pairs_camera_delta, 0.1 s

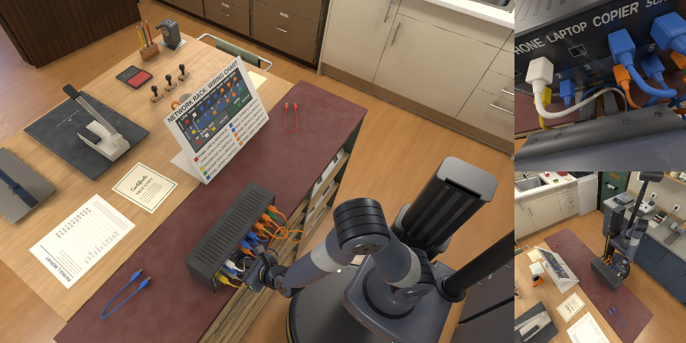R -53 301 1129, -64 1 77, 56 -68 48, 15. Base. Camera 2005, 0 -58 -82

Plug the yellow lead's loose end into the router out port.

position x=-2 y=+0 z=+1 rotation rx=+0.1 ry=-0.2 rz=+0.1 grip=-15 | base forward=+0 left=+0 turn_left=+0.0
